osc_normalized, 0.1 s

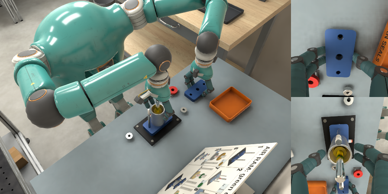R 482 4 99, 0 0 -100, -100 0 0, 59, tips 0 -38 146, 12 38 147, -12 38 147. L 478 229 18, 0 0 -100, 100 0 0, 48, tips 0 33 145, 12 -33 146, -12 -33 146. Base. Camera 807 -303 749, -48 38 -79, 66 75 -4

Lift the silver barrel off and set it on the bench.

[0.000, 0.001, -0.007, 0.000, 0.000, 0.000, 0.15, 0.000, 0.033, 0.000, 0.000, -0.027, 0.000, 0.000, -0.022, -0.003, 0.001, 0.001, -0.013, 0.000, 0.000, 0.000, 0.47, 0.000, 0.035, 0.011, 0.000, -0.023, 0.011, 0.000, -0.029, 0.011, 0.000, 0.000, 0.000]
